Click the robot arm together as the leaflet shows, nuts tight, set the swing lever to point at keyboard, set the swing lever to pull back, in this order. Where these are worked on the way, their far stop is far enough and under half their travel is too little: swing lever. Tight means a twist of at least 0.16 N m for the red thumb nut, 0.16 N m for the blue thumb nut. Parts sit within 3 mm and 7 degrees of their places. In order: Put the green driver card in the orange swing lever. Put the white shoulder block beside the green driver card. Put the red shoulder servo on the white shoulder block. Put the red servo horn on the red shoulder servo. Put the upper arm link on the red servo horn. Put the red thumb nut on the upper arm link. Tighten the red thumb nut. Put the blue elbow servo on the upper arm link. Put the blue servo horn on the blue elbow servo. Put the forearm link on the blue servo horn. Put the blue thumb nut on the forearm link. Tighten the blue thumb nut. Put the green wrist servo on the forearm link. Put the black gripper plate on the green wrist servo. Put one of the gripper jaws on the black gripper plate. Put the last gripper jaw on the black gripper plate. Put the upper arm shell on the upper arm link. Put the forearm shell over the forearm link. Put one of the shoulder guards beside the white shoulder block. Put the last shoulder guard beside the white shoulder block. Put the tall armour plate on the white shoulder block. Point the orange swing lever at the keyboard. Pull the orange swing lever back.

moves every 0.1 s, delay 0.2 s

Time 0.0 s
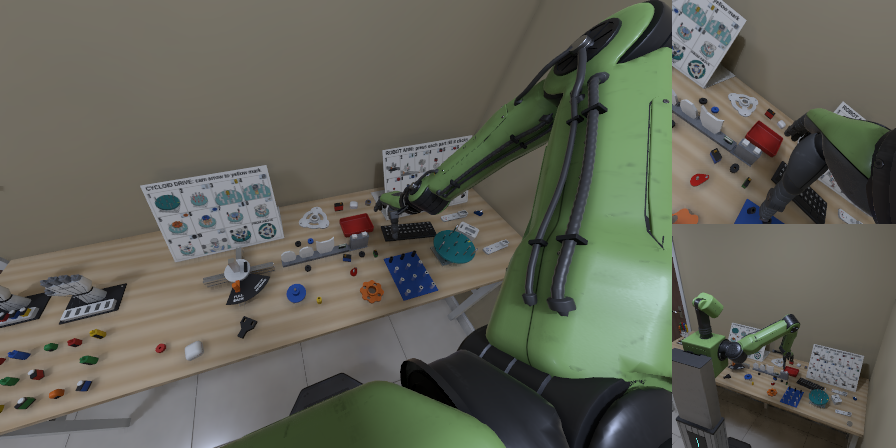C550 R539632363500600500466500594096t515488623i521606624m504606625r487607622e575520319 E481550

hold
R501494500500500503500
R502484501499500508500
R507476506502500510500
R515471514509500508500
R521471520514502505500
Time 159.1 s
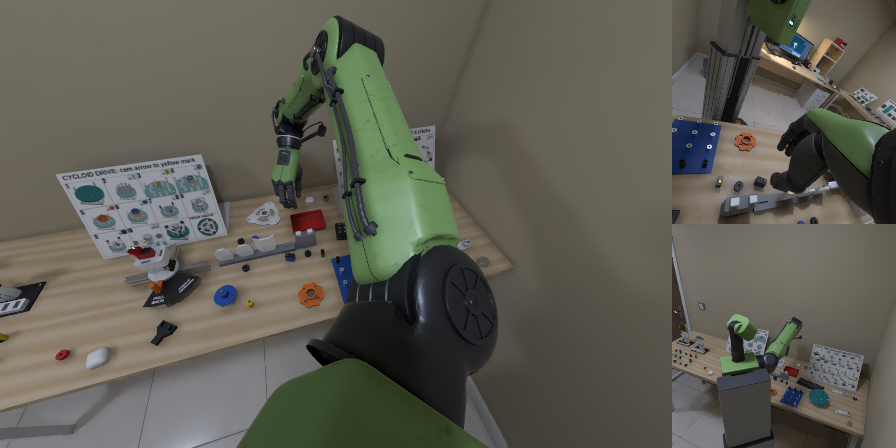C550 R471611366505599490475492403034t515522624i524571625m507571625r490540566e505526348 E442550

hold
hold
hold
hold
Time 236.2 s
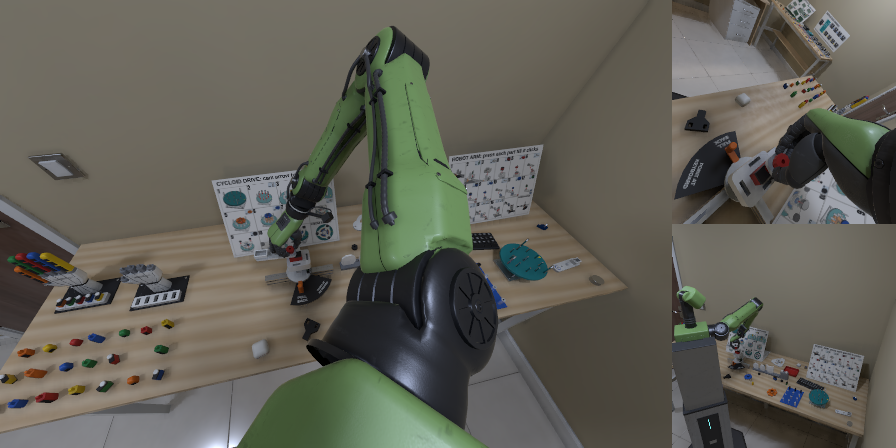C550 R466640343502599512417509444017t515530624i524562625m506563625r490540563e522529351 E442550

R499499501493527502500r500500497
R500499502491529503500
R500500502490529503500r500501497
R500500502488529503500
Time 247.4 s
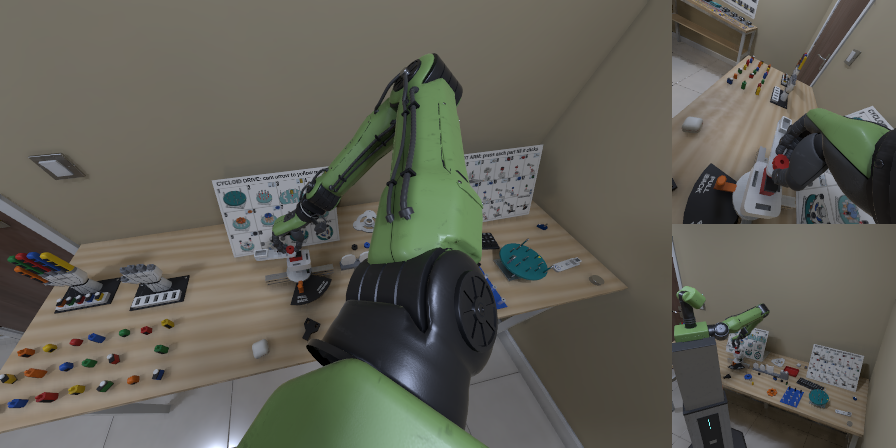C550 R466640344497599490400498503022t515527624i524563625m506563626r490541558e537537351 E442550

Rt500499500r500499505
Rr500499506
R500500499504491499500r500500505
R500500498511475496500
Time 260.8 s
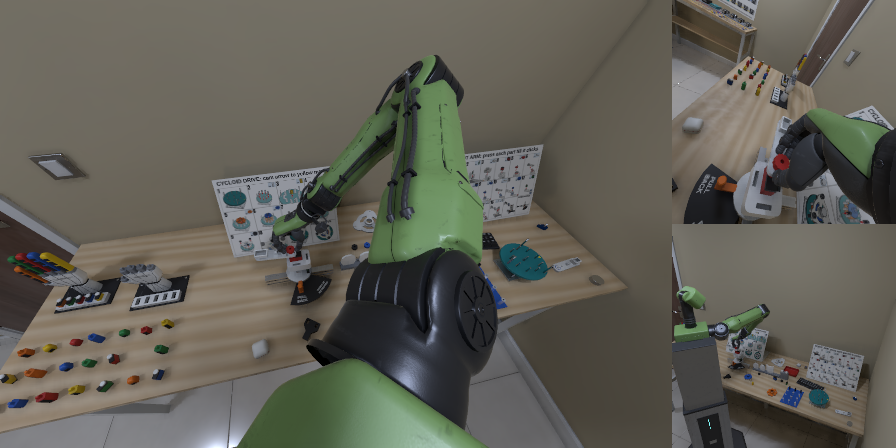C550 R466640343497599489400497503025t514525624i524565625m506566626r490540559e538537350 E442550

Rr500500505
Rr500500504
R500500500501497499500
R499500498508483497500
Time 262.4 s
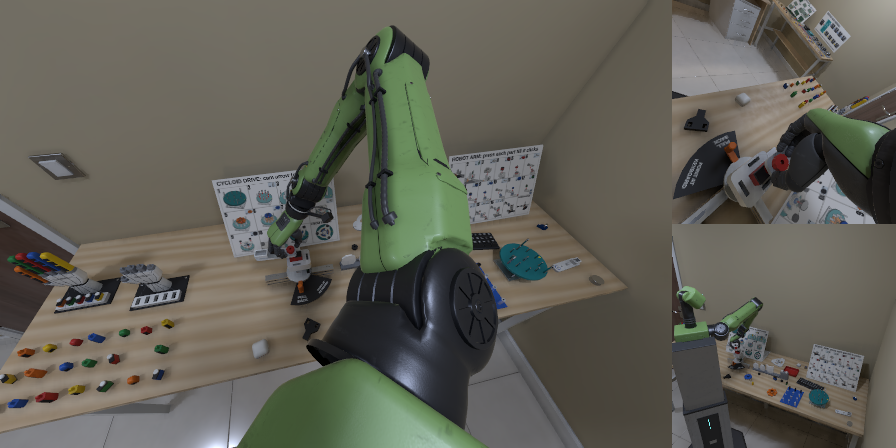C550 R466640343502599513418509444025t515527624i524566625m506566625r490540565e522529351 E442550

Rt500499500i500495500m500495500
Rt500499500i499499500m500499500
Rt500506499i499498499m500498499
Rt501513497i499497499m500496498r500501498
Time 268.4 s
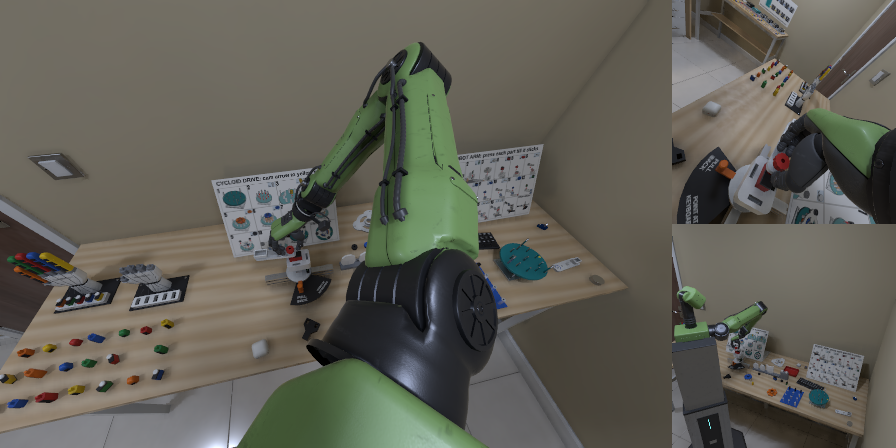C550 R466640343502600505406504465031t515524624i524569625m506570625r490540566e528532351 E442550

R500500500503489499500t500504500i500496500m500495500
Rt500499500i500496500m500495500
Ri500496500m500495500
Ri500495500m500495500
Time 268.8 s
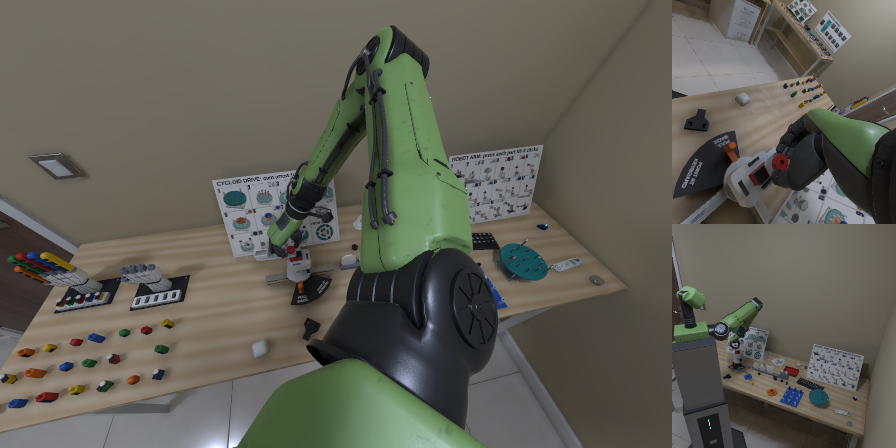C550 R466640343502599513418509444022t515527624i524564625m506564625r490540566e522529351 E442550

Rt500501500i500499500m500499500
Rt501506499i499498499m500498499r500500499
Rt501512497i499496498m500496497r500500497
Rt501509498i499496499m500496498
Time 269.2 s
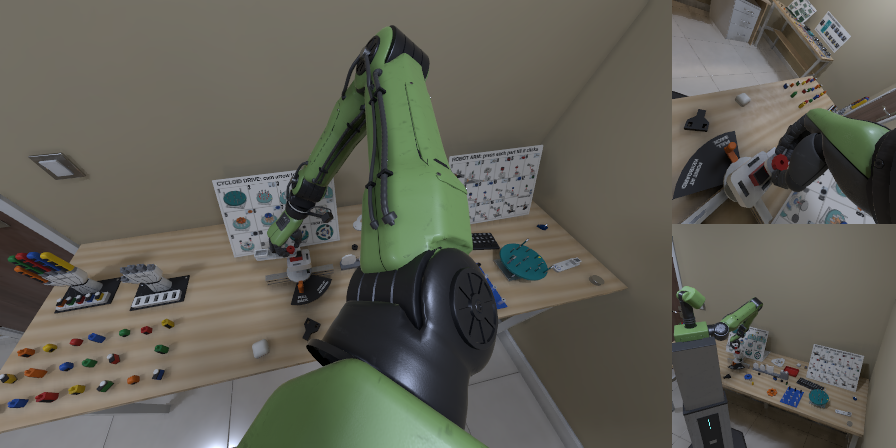C550 R466640343502599513418509444020t515527624i524562625m506562625r490540566e522529351 E442550

R500500500499502500500t500508498i499495499m500495498r500500497
R500500500497512500500r500500497
R500500501495523501500t500508498
R500500502492529502500t501509498r500500497
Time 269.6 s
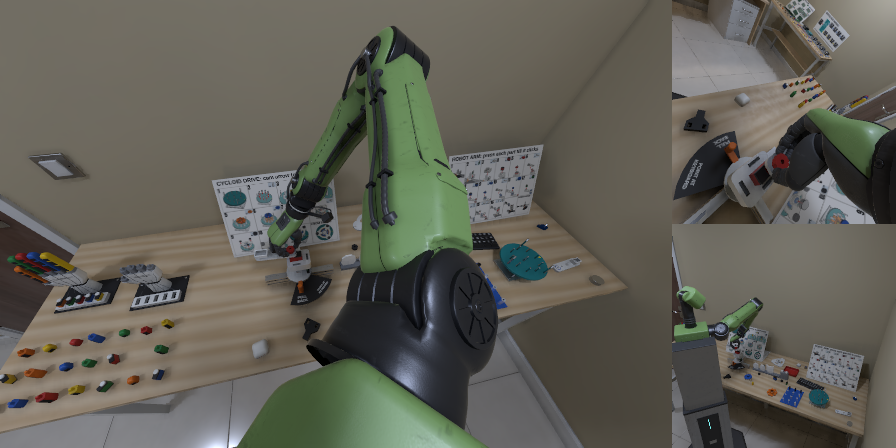C550 R466640343503599511414508449018t515529624i524562625m506562625r490540562e523529351 E442550

R500500502490530503500t502509498
R501500502489529504500i499495498r500501497
R501500502489526504500t502509498m500494498
R501500502492517503500t503510498
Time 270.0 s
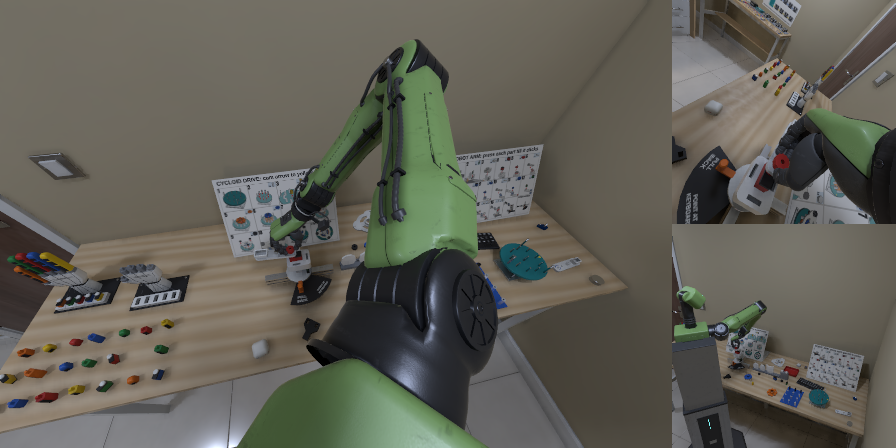C550 R466640343501600497401500488018t514529624i523562625m506562625r490541558e533534351 E442550

Rt502508498m500495498r500501499
R499500500t500502499i500498499m500498499r500500501
Rt499499500i500501500m500501500
Rt499498500i500502500m500502500r500499501
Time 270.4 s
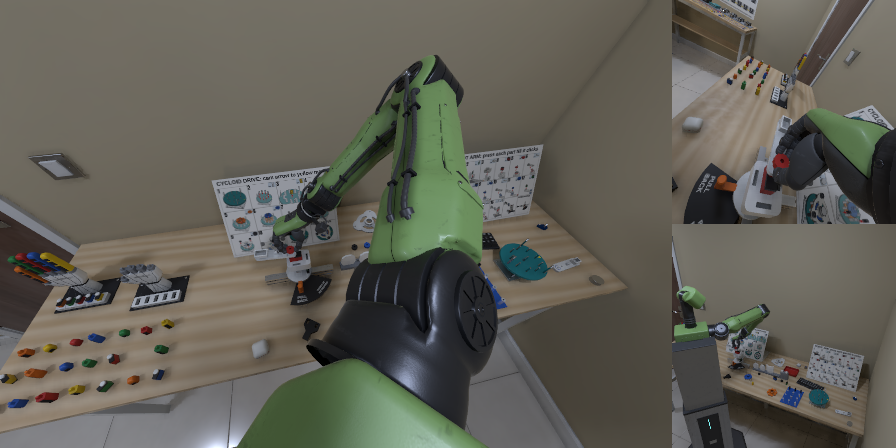C550 R466640344497599490400497503018t515529624i524562625m506562625r490542557e538537351 E442550

Rt500497500i500504500m500504500
Rt500496500i500504500m500504500
Rt500497500i500504500m500504500
Rt501499500i500504500m500504500r500500504
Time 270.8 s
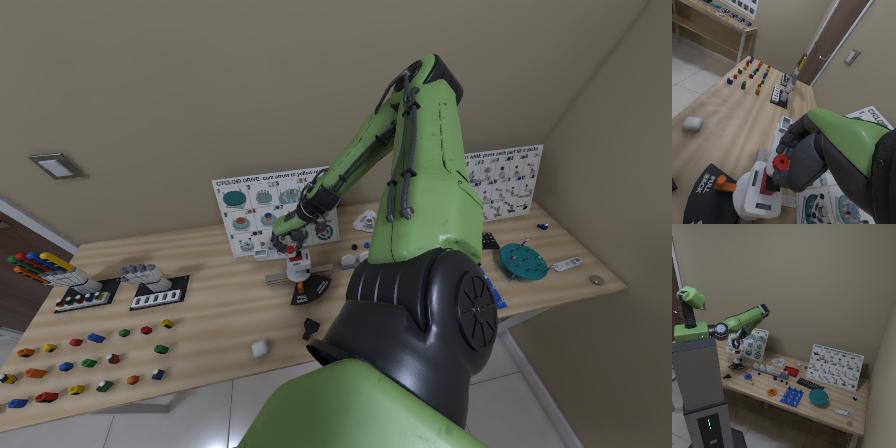C550 R466640344497599490400497503026t514525624i524566625m506566625r490541558e538537350 E442550

R500500499501497499500r500499506
R500500498508483497500r500499506
R499500497514468496500r500500504
R499499497515458496500
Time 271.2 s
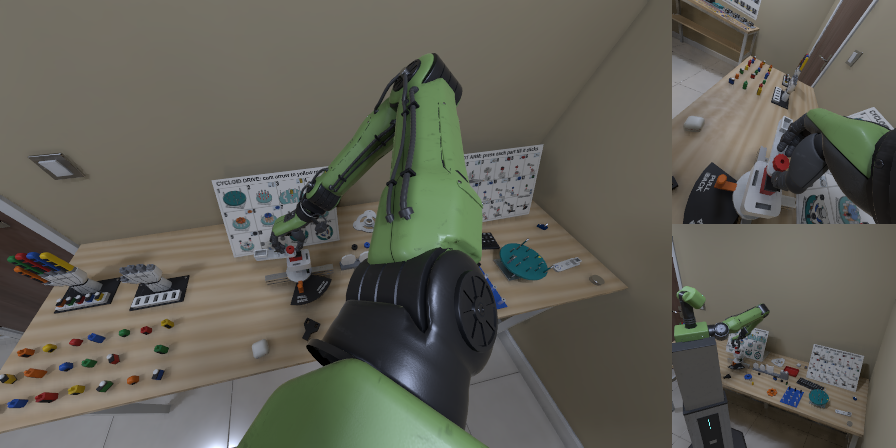C550 R466640343499600494400499494031t515524624i524570625m506570625r490540564e535535351 E442550

R499499497513459497500t500502501i500497500m500496500
R500500498508473498500t500503501m500495500r500500501
Rt500504500i500496500m500495500
R501500500500498500500t500505500i500496500m500495500
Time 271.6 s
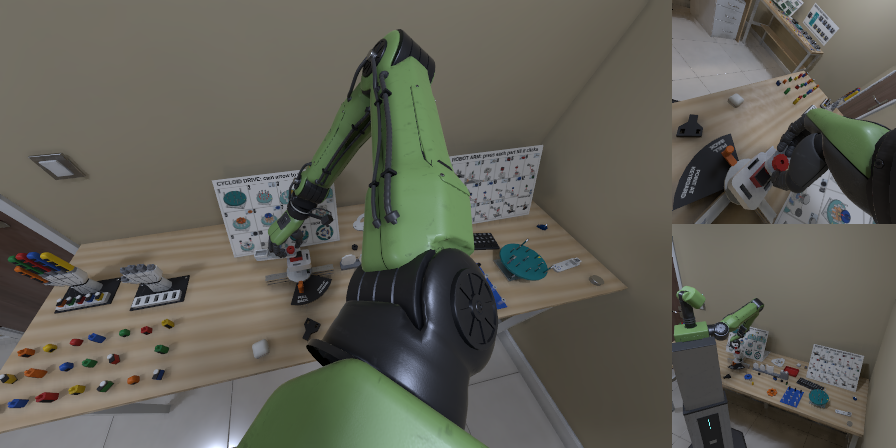C550 R466640343502599513417509445026t515526624i524567625m506566625r490540566e523529351 E442550

Rt500505500m500495500
Rt500499500i500496500m500499500
hold
Rt500502499i500501500m500499499
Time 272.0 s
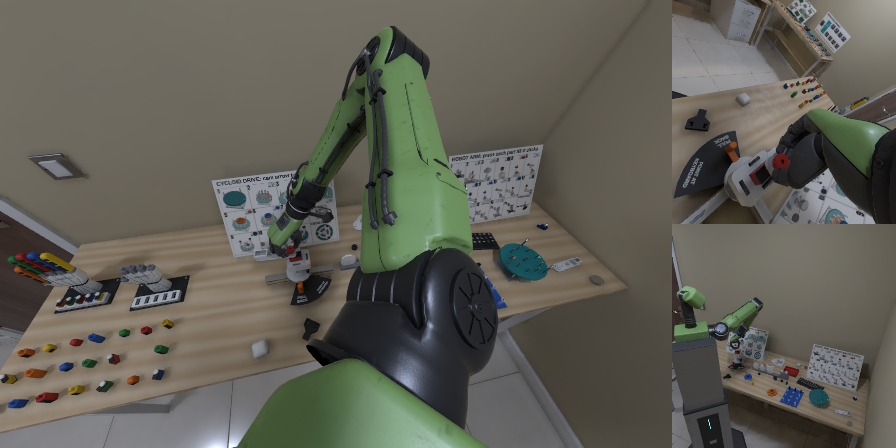C550 R466640343502599513418509444021t515528625i524564625m506563626r490540566e522529351 E442550

R500500500t501508499i500499500m500496499r500500499
Rt501513497i499497499m500494498r500500497
R500500500499502500500i499496499
R499500500497512500500i499495498m499493497r500500497
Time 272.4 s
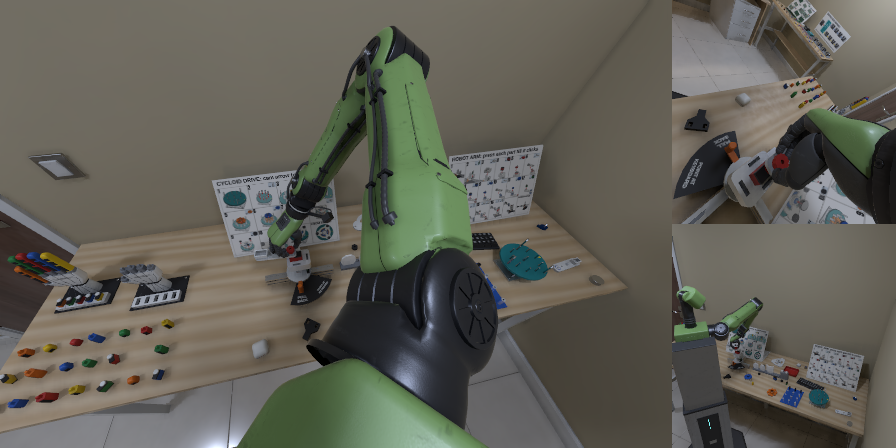C550 R466640343502599513418509444019t515529624i524563625m507563625r490540565e522529351 E442550

R499500501495523501500r500500497
R500500502492529502500r500500497
R500500502490530503500i500497499m500495498r500500497
R500500502489529504500
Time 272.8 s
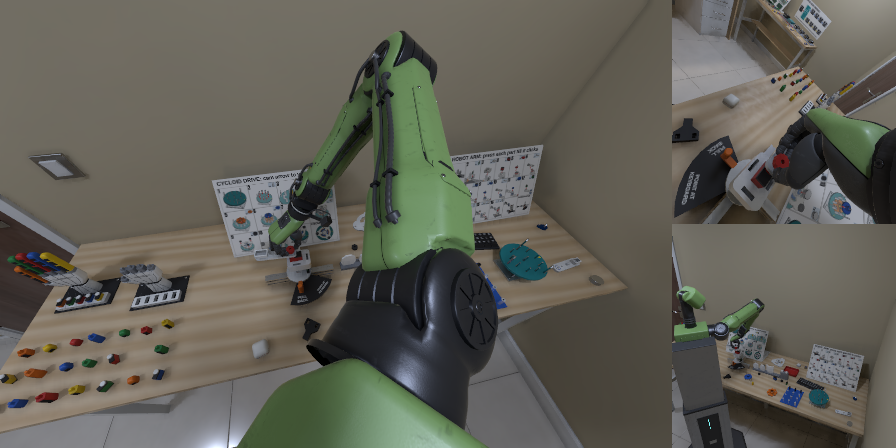C550 R466641343503600505406505468018t514530624i524562625m506562625r490540561e528532351 E442550

R500500502489526504500m500494498r500501497
R500500501492517503500
Rt501509498m500495498
R499500500t501503500i500499500m500498500r500499501
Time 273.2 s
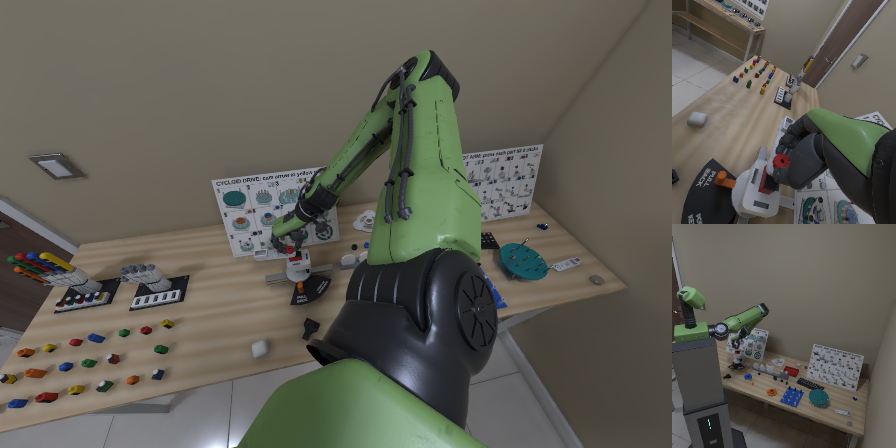C550 R466640344497599490400498502017t514530624i524562625m506562625r490541557e537537351 E442550

Rt500499500i500501500m500501500r500499502
R500500500t500498500i500503500m500502500
Rt500497500i500504500m500504500
Rt500497500i500505500m500505500
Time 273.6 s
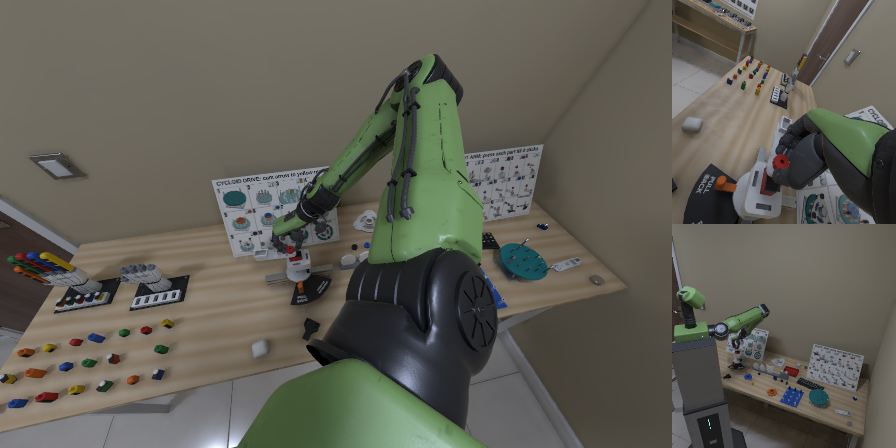C550 R466640344497599490400497503021t514527624i524563625m506563625r490540559e538537351 E442550

Ri500503500
Rt501498500m500503500r500500503
Ri500501501m500502500r500500505
Ri500502501r500500505
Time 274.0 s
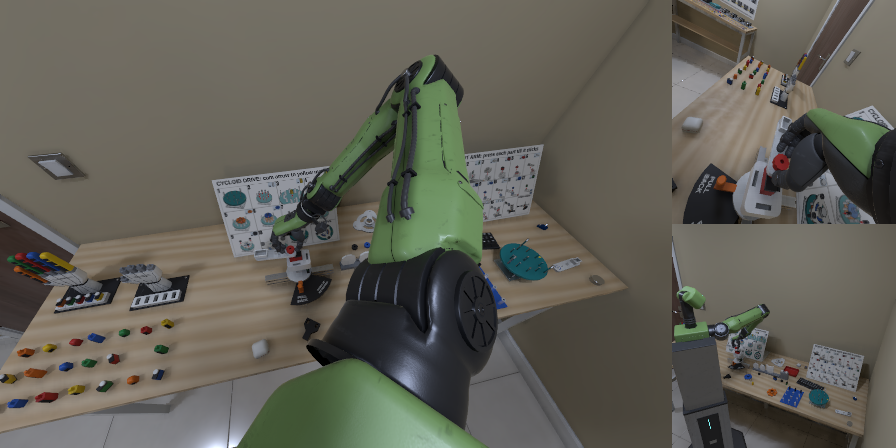C550 R466640344497599490400497503029t514525624i524568625m506568625r490540560e538537351 E442550

R500500500501497499500
R500499498508483497500r500500502
R499499497514468496500
R498499496515458496500
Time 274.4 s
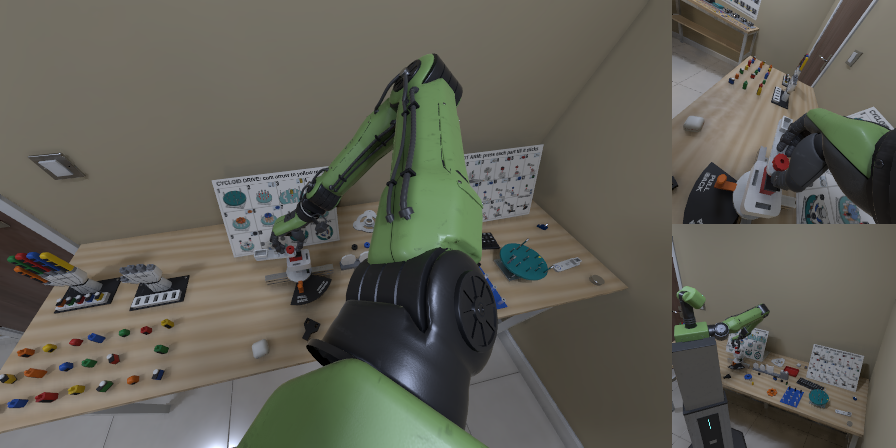C550 R466640343499600494400499494031t515524624i524570626m506570625r490540565e535536351 E442550

R499500497513458497500
R500500498508473498500
hold
R501500500
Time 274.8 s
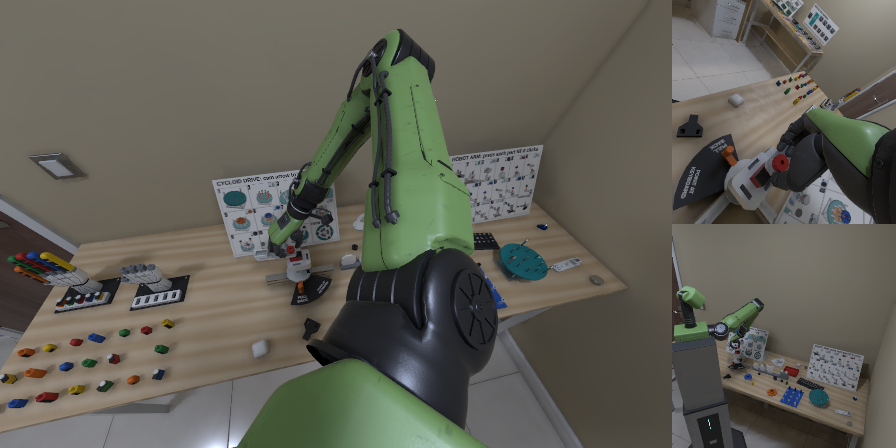C550 R466640343502599513417509445031t515524624i524570626m506570625r490540566e523529351 E442550

hold
hold
hold
Rt500505500i500494500m500495500
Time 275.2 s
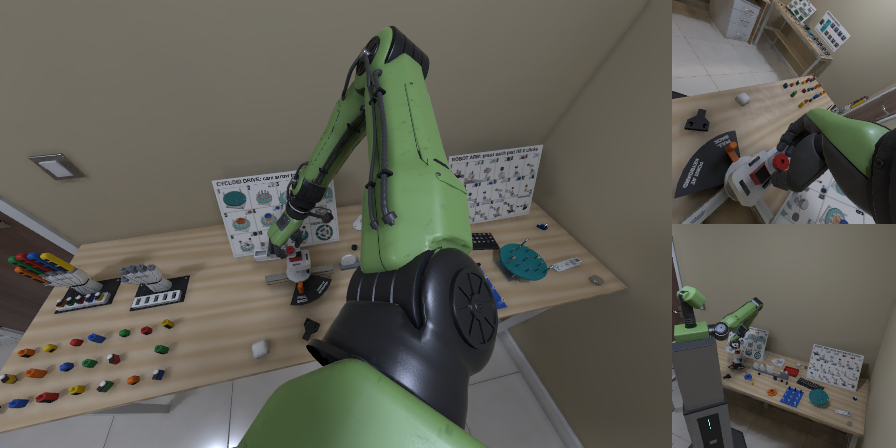C550 R466641343502599513417509444031t515524624i524570626m506570625r490540566e522529351 E442550

hold
Rt500505500i500493500m500495500
Rt500505500i500494500m500495500
Rt500499500i499498500m500495500
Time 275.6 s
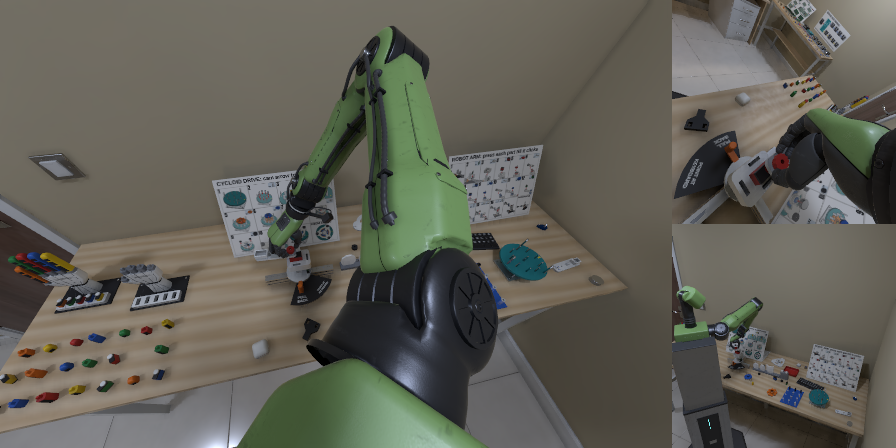C550 R466641343502599513417509444021t515528624i524564626m506565625r490540566e522529351 E442550

Rt500503499i499497499m500499499
Rt501509497i499495498m500498498r500500499
Rt501512497i499494498m500497498r500500497
R499500500499506500500
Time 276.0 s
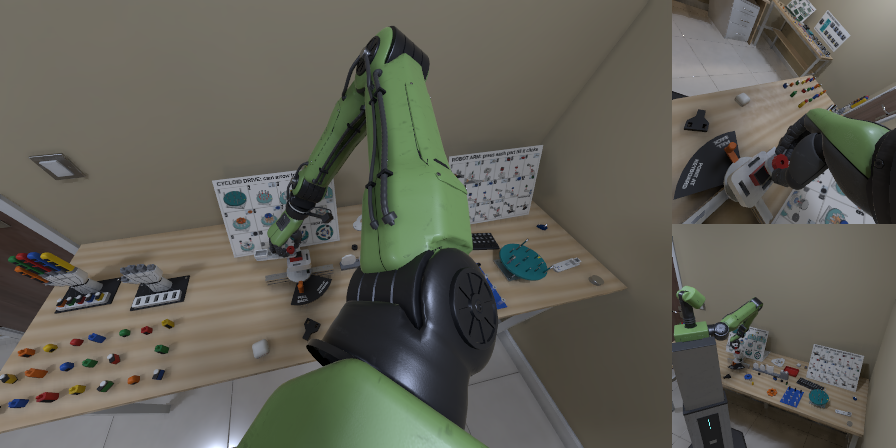C550 R466641343502599513417509444019t515529624i524562626m506563625r490540565e522529351 E442550

R498501500497517500500i499493498m500495498r500500497
R498501501495526501500r500500497
R499500502493529502500t502512497
R500500503491529503500t503514496r500500497
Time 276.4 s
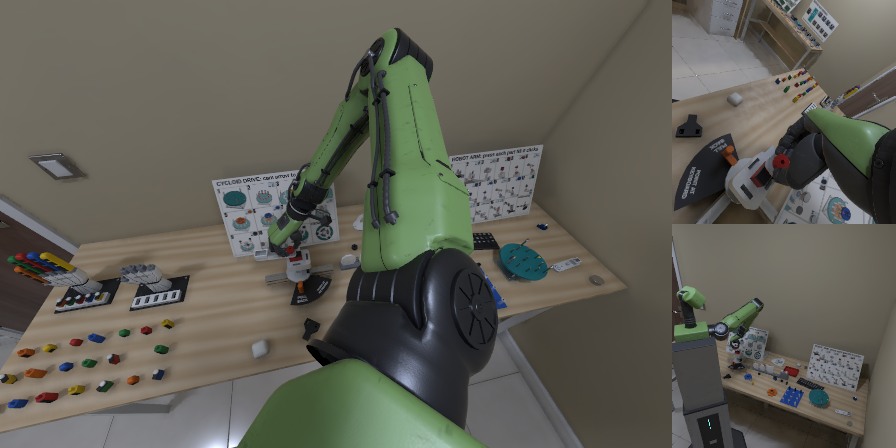C550 R466640343504600508407507463018t514529624i524561625m506562624r490540561e525530351 E442550

R500500503489529503500t503515496i499494498m500495499
R500500502491523503500r500501497
R500500501
R500500500499503501500t502507498i499497499m500498499r500500499
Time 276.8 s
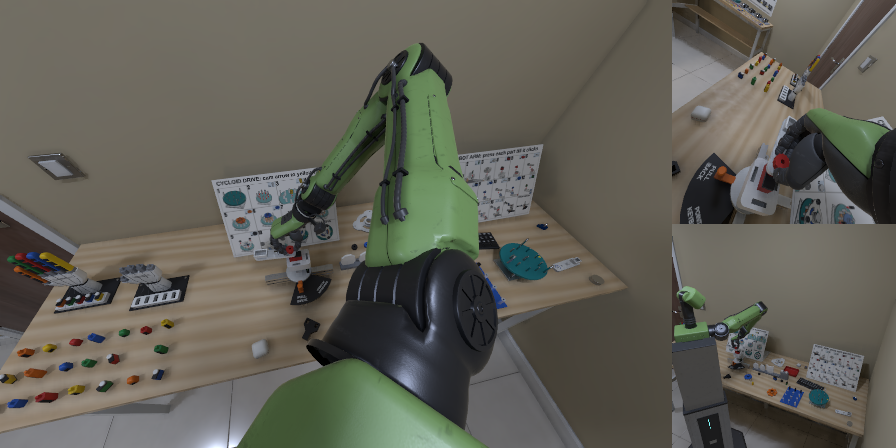C550 R465640343500600494400500500017t514530624i524561625m507562625r490541558e533535351 E442550

Rt500499500i499500500m500500499r500499502
Rt500498500i500502500m500502500r500499502
Rt500498500i500503500m500503500
Rt500497500i500504500m500504500
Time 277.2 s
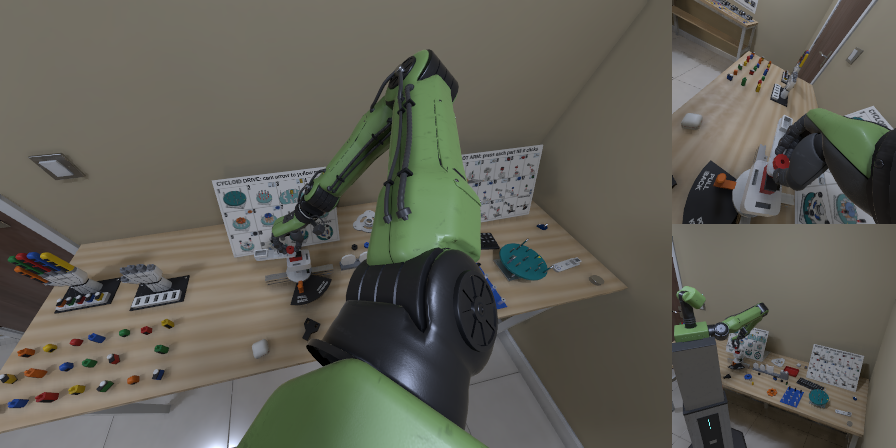C550 R466641343499600493400500503020t513527624i524562626m507563625r490540559e535536351 E442550

Rt501495500i500507500m500505500r500500502
Rt501497500r500500504
Rt501499500m500503500r500500505
Rr500500504
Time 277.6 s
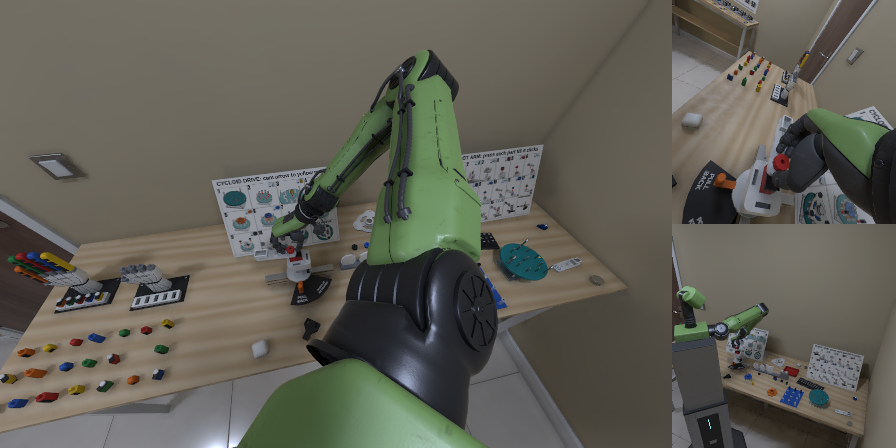C550 R466641343499600493400500503030t514523624i524568625m507568625r490540561e535536351 E442550

Rr500500503
R499500499504491499500
R499499498510475497500
R499499497513462496500
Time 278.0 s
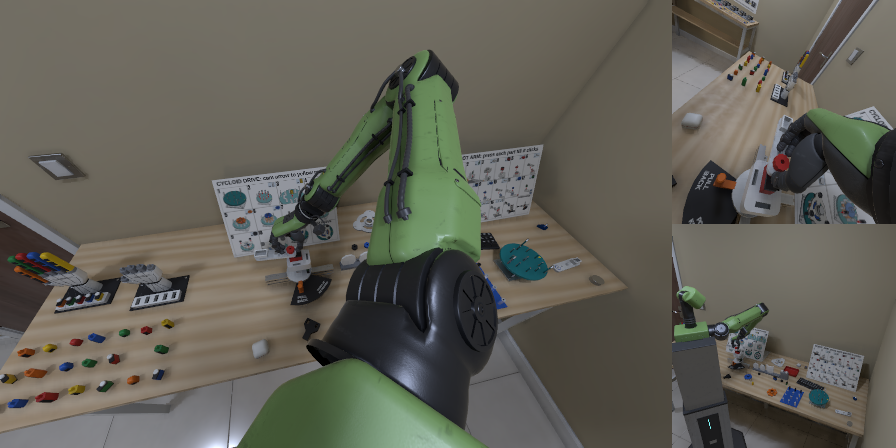C550 R466641343500600495400500499031t514523624i524570625m507570625r490540565e534535351 E442550

R500499497512456497500
R500500498508465498500t501504500i500495500m500496500
R501500499504482499500
R501500500t500504501i499494500m500496501
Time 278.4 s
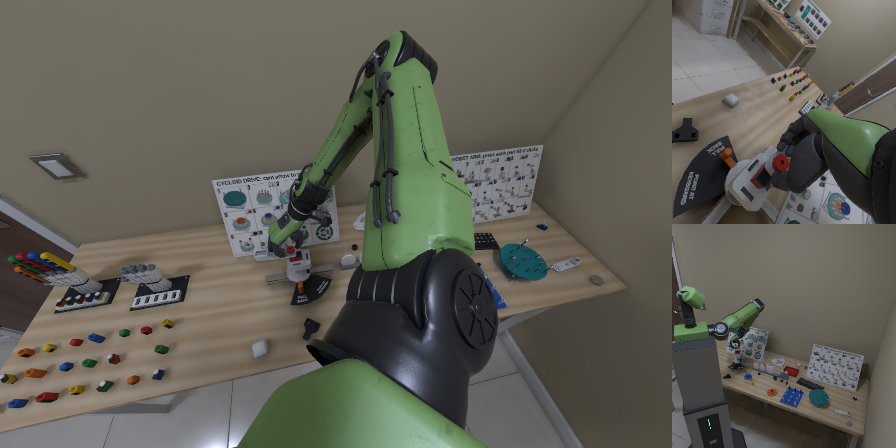C550 R466640343502599512415508448029t515524624i524568626m507569625r490540566e523529351 E442550

Rt500504501i499494500m500496501
Rt500504500i500494500m500495500
Rt500507500i500499500m500494500
Rt500505499i500497499m500498499
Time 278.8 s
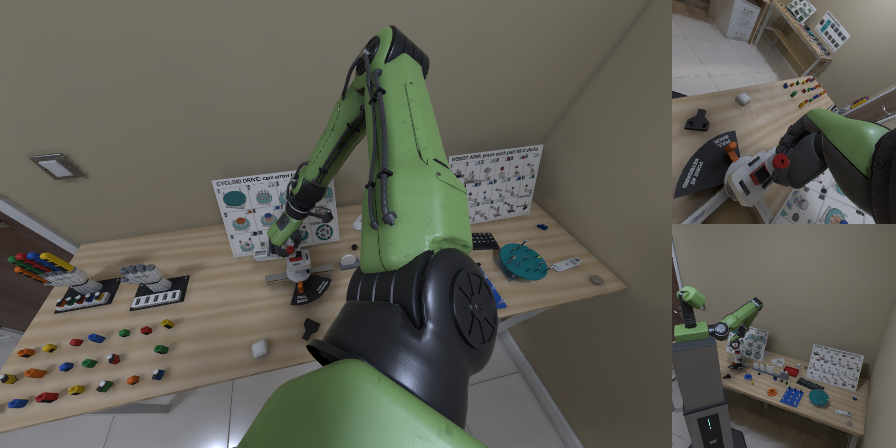C550 R466640343502599513418509444020t515528625i524563626m507564626r490540566e522529351 E442550

Rt501511497i499495498m499497498r500501499
Rt501513496i499493498m499496498r500500497
hold
R499500500499506500500r500500497
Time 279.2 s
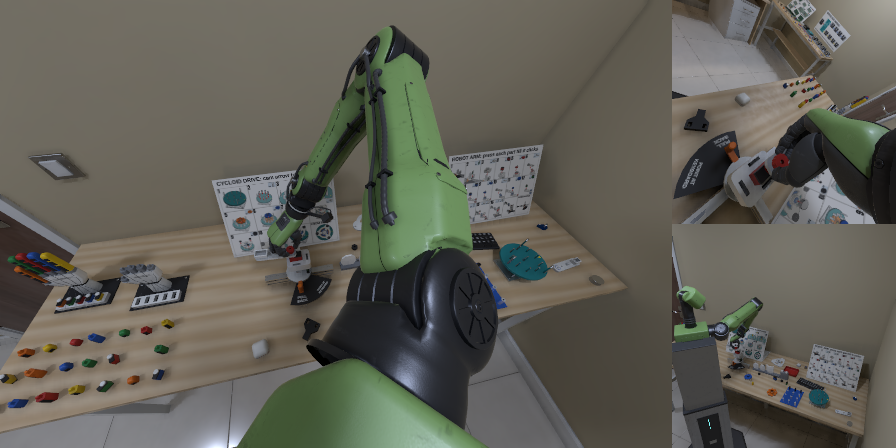C550 R466640343502599513417509444018t515530625i524562626m506563625r490540564e521529351 E442550

R499501500497518500500r500500497
R499501501495526501500m500496498r500500497
R499500502493529502500t502514496i498493498m500495498r500500497
R499500502491530503500t503515496r500501497
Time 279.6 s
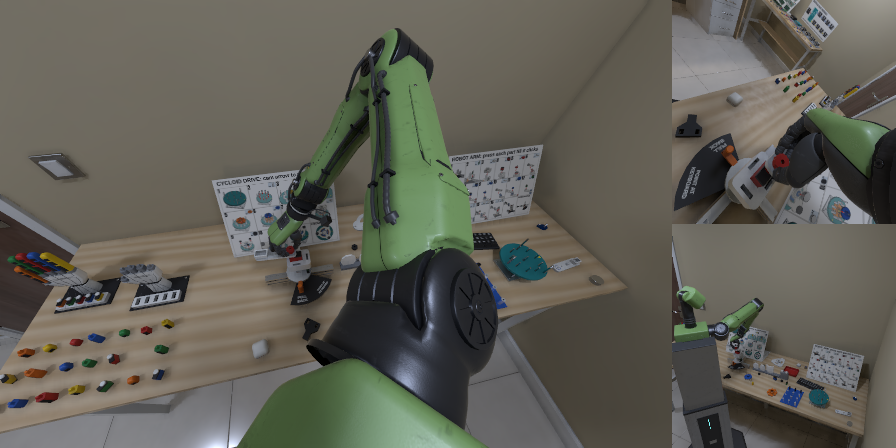C550 R466641343504600508407507463017t514530625i524561626m506562625r490540560e525530351 E442550

R500500502489529504500t503516495i498492497
R500500502491522503500r500501498
R500500501496511502500
R499500500t502508498i499496499m500497499
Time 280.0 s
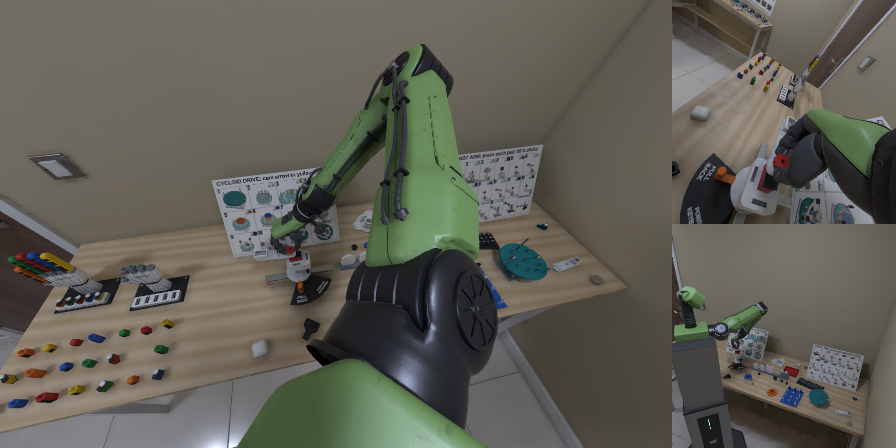C550 R466641343500600494400500500017t514530624i524561626m506562625r490541557e534535351 E442550

R499500500500500500500t500499500i500499500m500499500r500500501
Rt500498500i500501500m500502500
Rt500498500i500503500m500503500
Rt500497500i500504500m500504500
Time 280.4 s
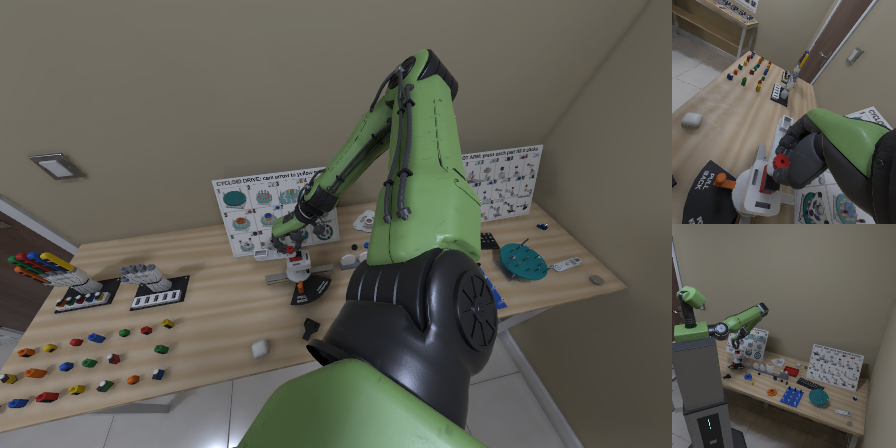C550 R466641343500600493400500503020t513528625i524562626m506563625r490542557e535536351 E442550

Rt501495500i500508500m500506500r500499502
Rt501496500i500506500r500499505
Rt501499500r500499506
Rr500500505
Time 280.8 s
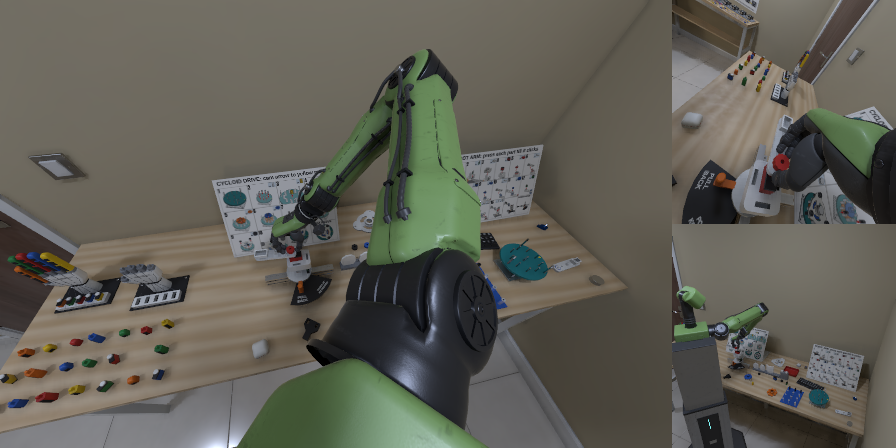C550 R466641343500600493400500503031t514523625i524569626m506569625r490541560e535536351 E442550

Rt501501500r500500503
R499500499503491499500r500500502
R499499498509475497500
R499499497513462496500
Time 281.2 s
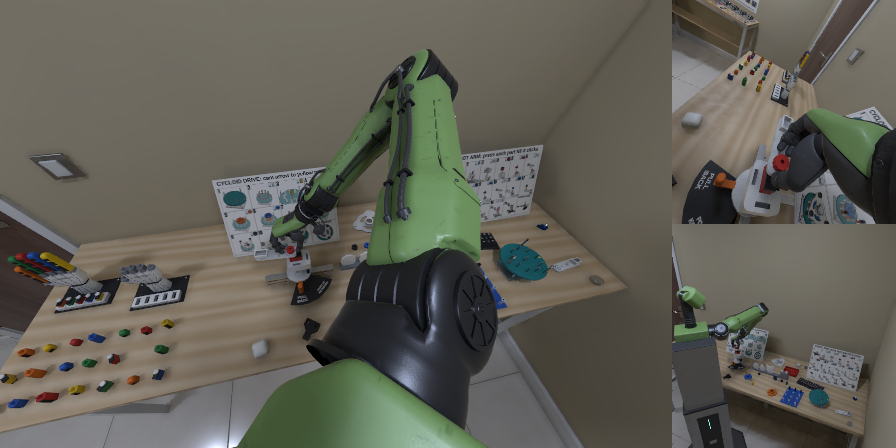C550 R466641343500600494400500498031t515524625i524570626m506570625r490540565e534535351 E442550

R500499497512457497500
R501500497508465498500t500505500i500494500m500495500
R501499499504482500500
R501500500501495500500t500505500i500494500m500495500
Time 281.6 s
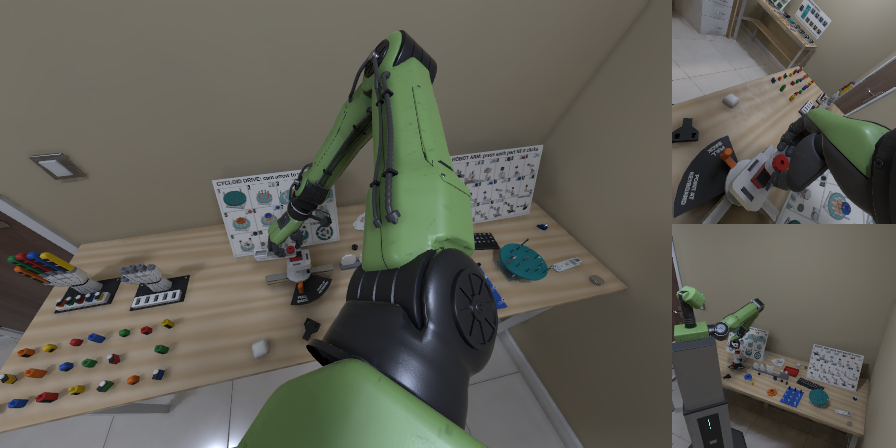C550 R466640343502599512415508448029t515525625i524569626m506569625r490540566e523529351 E442550

Rt500500499i500494500m500495500
Rt500499500i500494500m500495500
Rt500502499i500497499m500499499
Rt501509498i499496498m500498498r500500499
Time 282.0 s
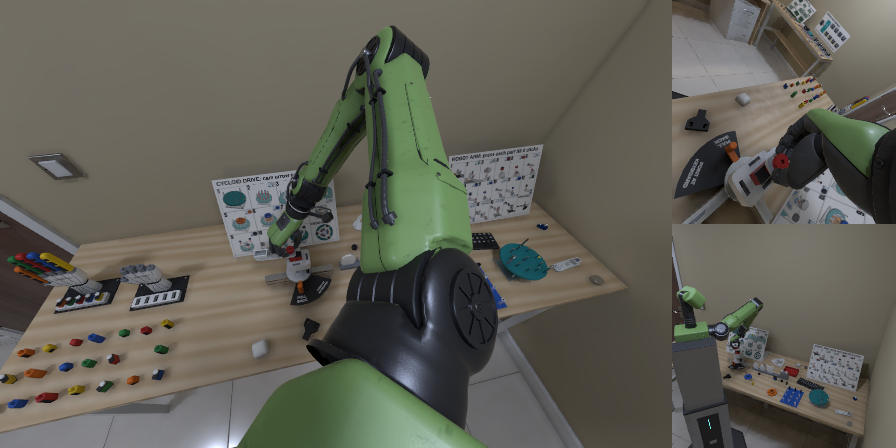C550 R466640343502599513418509444020t515527624i524562626m506563626r490540566e522529351 E442550

Rt501515497i499495498m500496498r500500497
R500500501499506500500t501513497i499494498
R499500500497518500500t500509498i499494498m500496499r500500497
R498501501495527501500r500500497
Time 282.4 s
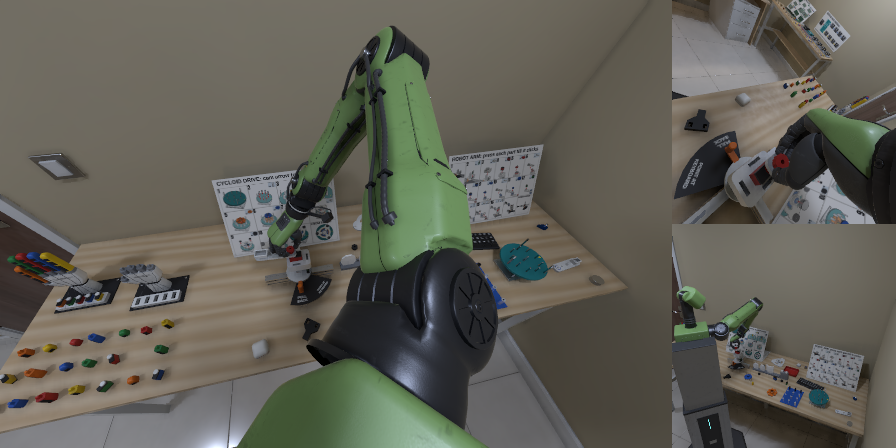C550 R466640343502599512416508447017t515530624i524562626m506563625r490540563e522529351 E442550

R499500502493530502500t501509498
R500500502491529503500t502511497r500500497
R500500503490528503500t503513496m500496498
R500501502491522503500t503513497m500495498r500501497
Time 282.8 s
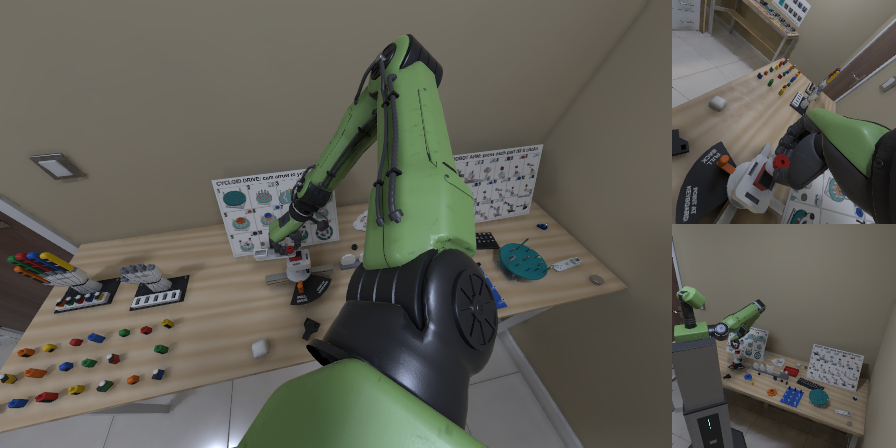C550 R466641343503600501402503483017t514529624i524561625m506562625r490540560e530533351 E442550

R500500501495511502500i499494498
R499500500499503501500t501507498i499497499m500497499r500500499
R499500500t499500500i500499500m499500500r500499502
Rt500498500i500501500m500502500r500499502
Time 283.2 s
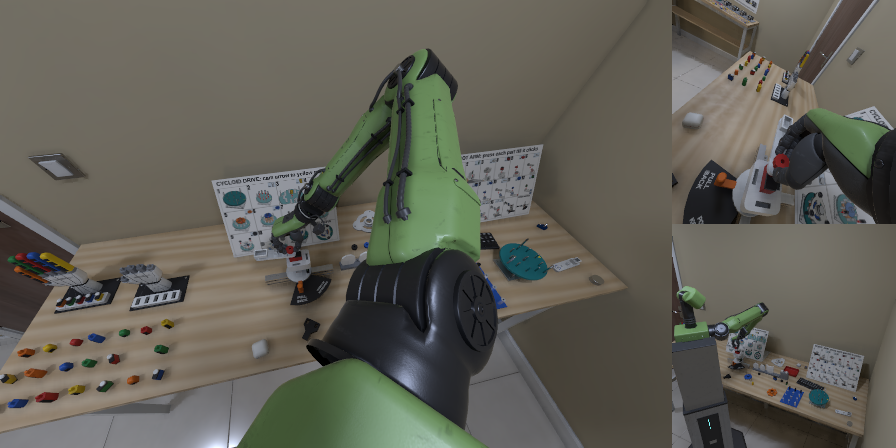C550 R466641343500600493400500503017t515530624i524561625m506562625r490541557e535536351 E442550

Rt500498500i500503500m500503500
Rt500497500i500504500m500504500
Rt500496500i500507500m500505500r500500502
Rt501497500m500504500r500500504
